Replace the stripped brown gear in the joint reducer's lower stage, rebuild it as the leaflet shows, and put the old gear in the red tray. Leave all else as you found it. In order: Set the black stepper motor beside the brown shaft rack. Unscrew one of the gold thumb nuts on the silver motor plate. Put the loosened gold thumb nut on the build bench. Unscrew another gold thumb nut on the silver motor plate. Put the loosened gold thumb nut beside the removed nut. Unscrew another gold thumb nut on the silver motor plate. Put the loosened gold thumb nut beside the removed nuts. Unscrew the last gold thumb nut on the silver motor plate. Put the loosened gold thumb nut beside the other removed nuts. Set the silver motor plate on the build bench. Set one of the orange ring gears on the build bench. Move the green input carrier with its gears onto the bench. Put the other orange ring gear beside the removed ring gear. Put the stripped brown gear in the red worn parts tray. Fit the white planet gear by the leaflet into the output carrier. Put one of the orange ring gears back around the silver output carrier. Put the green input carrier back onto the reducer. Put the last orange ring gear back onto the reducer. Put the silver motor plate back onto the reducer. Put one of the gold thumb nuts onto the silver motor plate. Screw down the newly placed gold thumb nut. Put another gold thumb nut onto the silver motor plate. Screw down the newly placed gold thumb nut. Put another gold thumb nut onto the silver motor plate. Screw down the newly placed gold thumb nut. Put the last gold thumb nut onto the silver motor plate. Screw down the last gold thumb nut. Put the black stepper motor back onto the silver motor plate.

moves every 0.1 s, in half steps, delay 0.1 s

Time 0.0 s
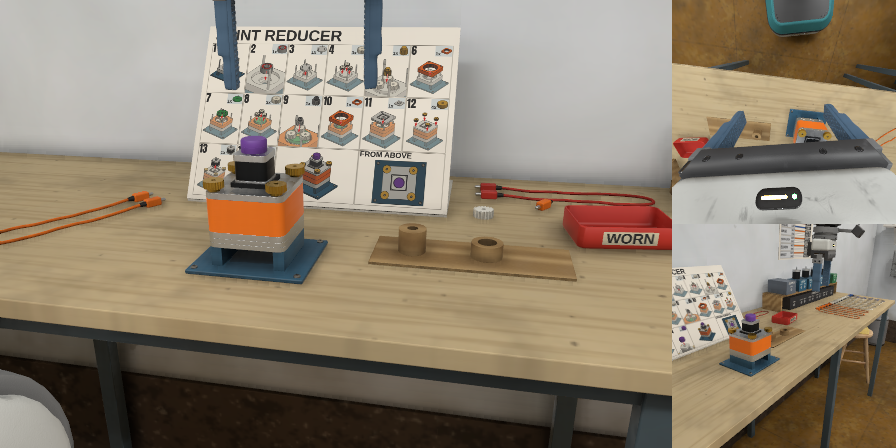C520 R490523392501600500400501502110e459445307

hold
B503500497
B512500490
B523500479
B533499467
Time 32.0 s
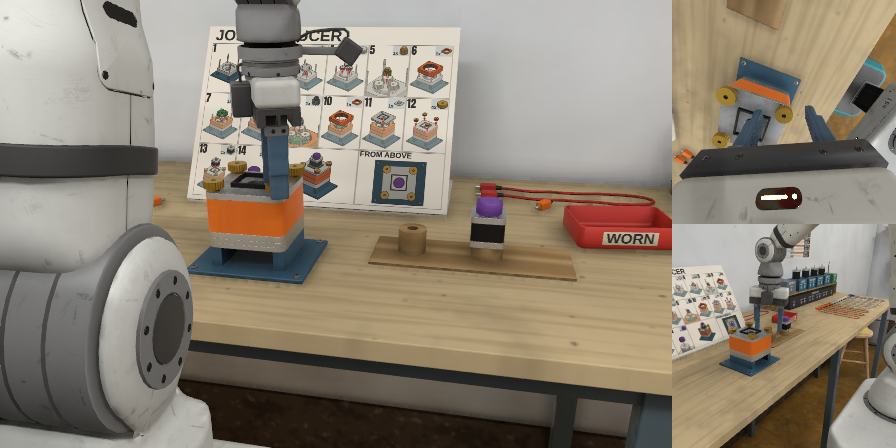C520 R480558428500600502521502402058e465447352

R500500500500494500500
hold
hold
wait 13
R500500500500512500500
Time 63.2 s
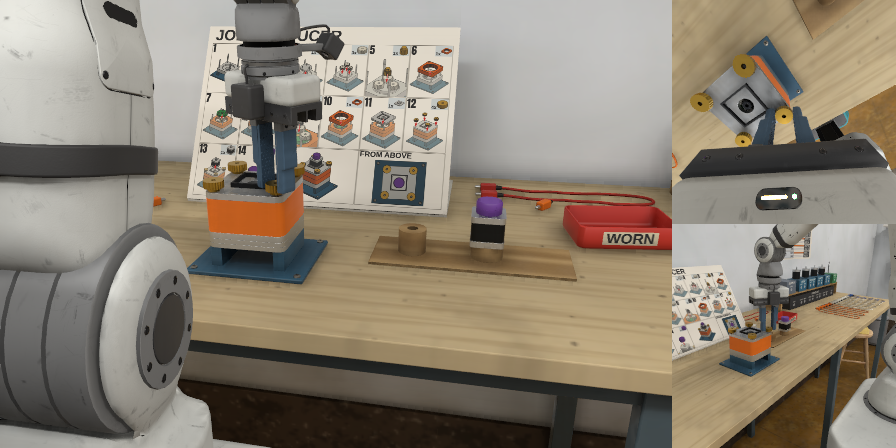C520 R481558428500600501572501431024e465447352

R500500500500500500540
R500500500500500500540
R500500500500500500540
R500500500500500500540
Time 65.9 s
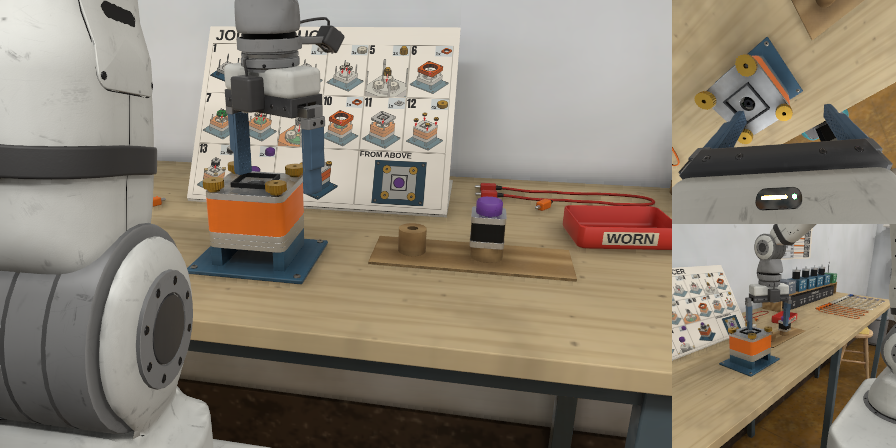C520 R481555428500600501572501431110e464446351

R500492500
hold
hold
hold
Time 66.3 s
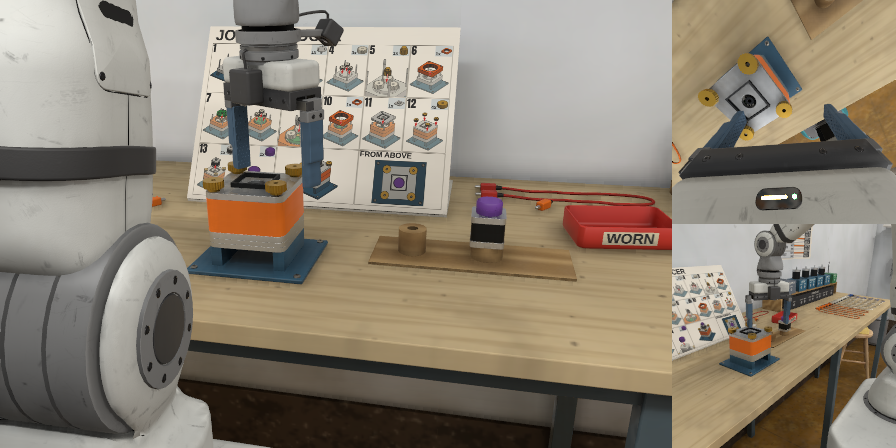C520 R481554428500600501572501431110e464446350

R500500500500514500500
R500500500500538500500
R500500500500558500500
R500498500500566500500
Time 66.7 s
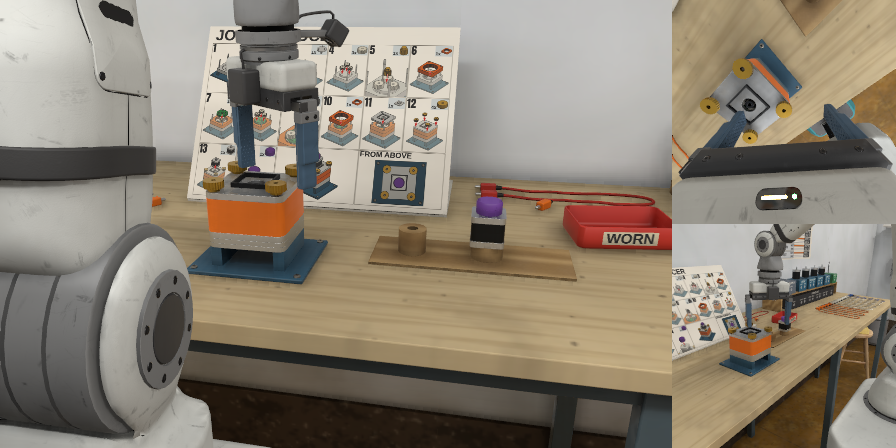C520 R481554428500600501559501419110e464446350

R500498500500566500500
R500500500500564500500
R500500500500564500500
R500500500500566500500
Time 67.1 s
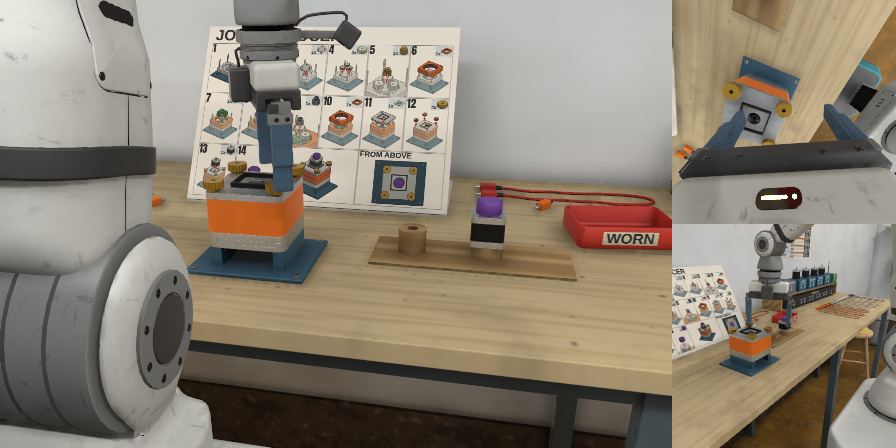C520 R480554428500600501517501401110e464446350

R500500500500566500500
R500500500500566500500
R500500500500564500500
R500500500500564500500
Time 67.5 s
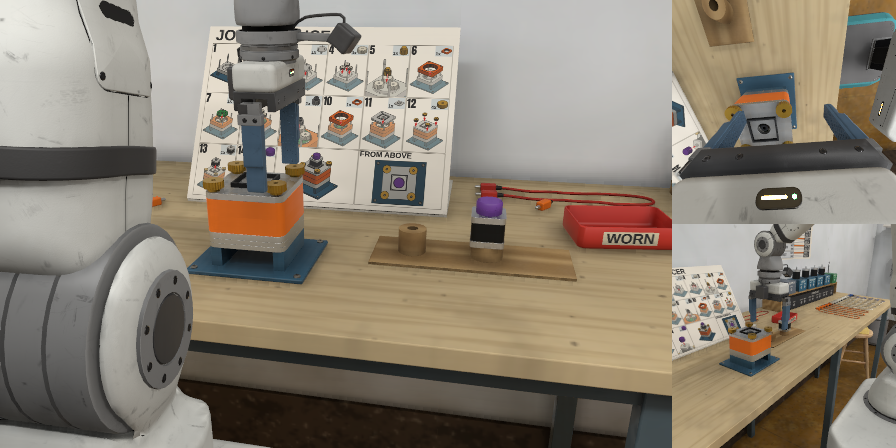C520 R480554428501600501470501405110e464446350

R500500500500566500500
R500500500500566500500
R500498498500566500500
R500498498500564500500
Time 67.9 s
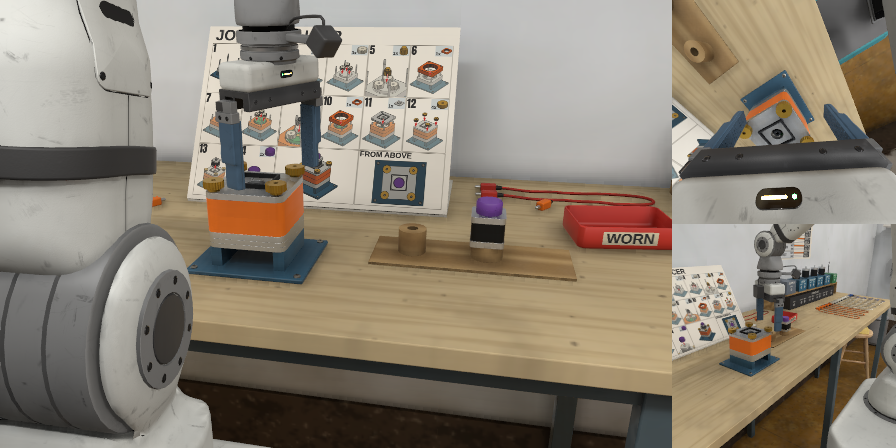C520 R480554428501600501431501428110e464446350

R500500500500564500500
R500500502500566500500
R500500502500566500500
R500500500500564500500
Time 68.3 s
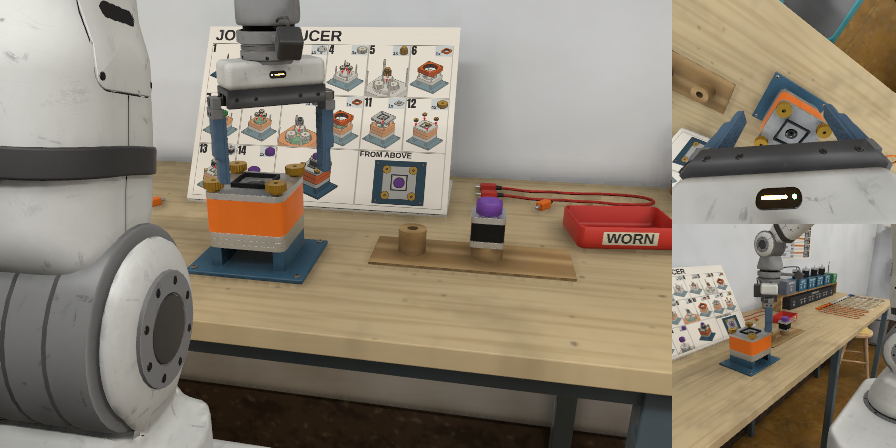C520 R480554428501600500406501467110e464446350

R500500498500564500500
R500500498500566502500
R500500500500566502500
R500500502500566500500
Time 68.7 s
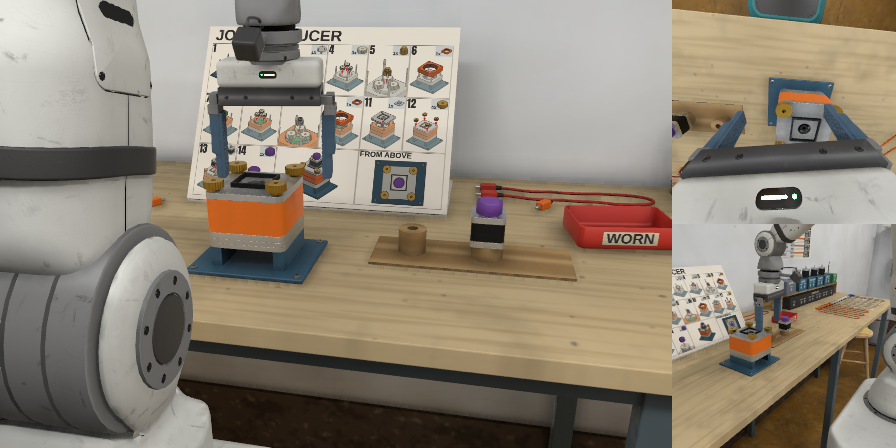C520 R480554428500600500401501513110e464446350

R500500500500564500500
R500498500500564500500
R502498500500566500500
R500500500500552500500
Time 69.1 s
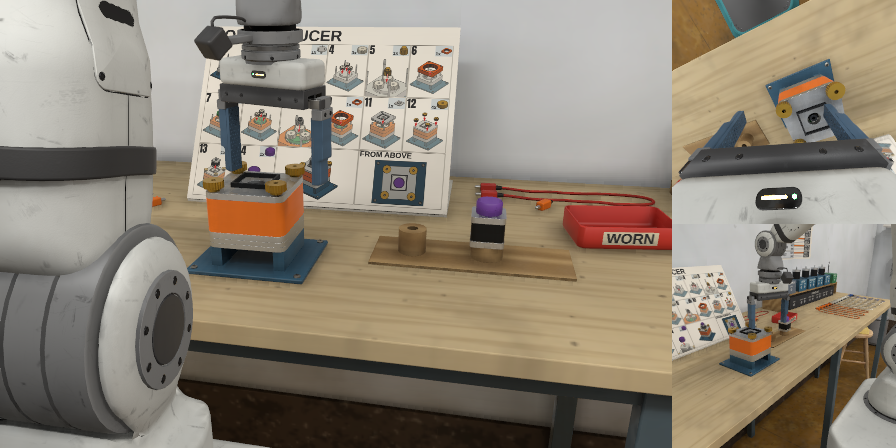C520 R480554429500600499420501561110e464446350

R500500498500526500500
hold
hold
hold
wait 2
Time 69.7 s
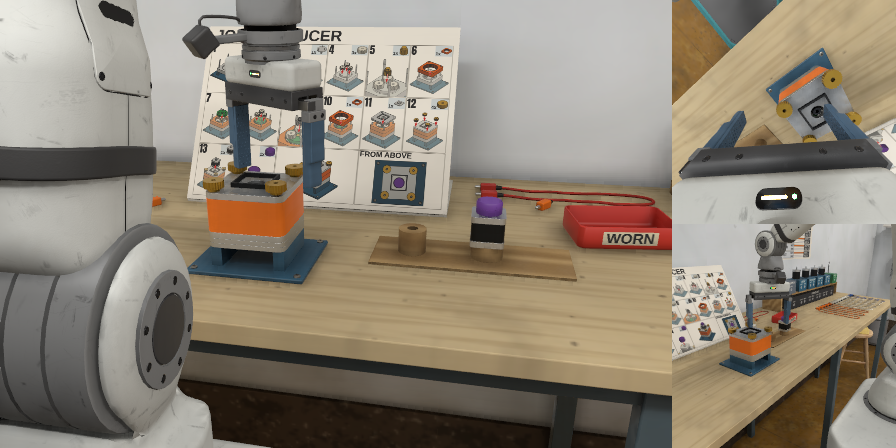C520 R481554428500600499428501569110e464446350

hold
R498502500
R498506502
R500510502
R500512502
R500512500
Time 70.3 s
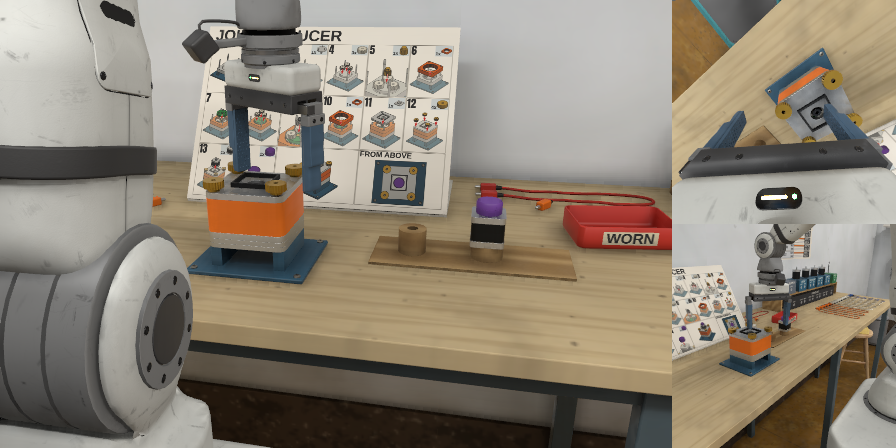C520 R480555429500600499428501569110e465446351

R498512500
R500510500
hold
hold
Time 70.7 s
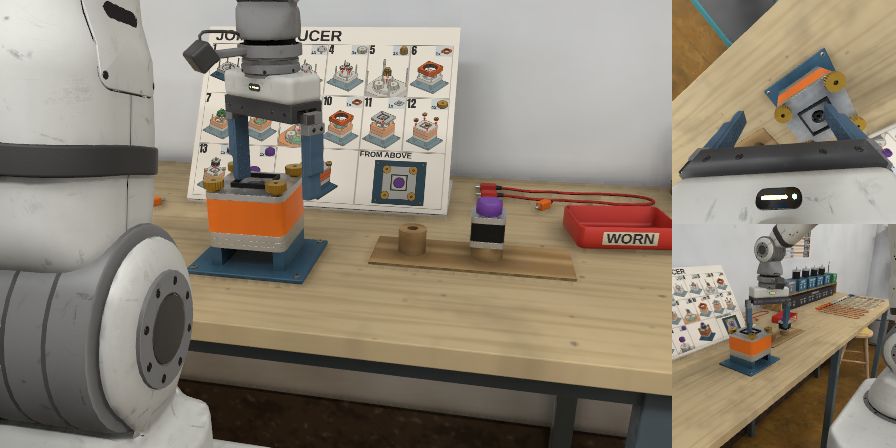C520 R480557429500600499428501569110e465447352

hold
R500500500500500500496
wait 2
R500500500500500500496
R500500500500500500496
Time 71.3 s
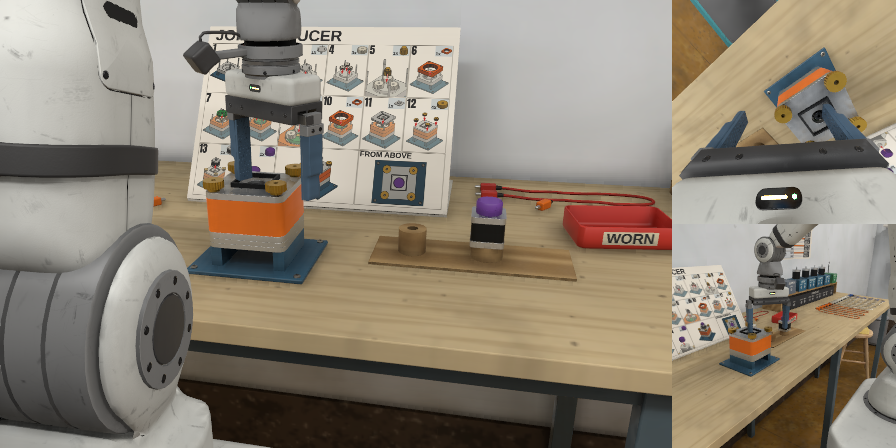C520 R480557429500600499428501569103e465447352

R500498500500500500496
R500498500500500500496
R500500500500500500496
R500500500500500500496
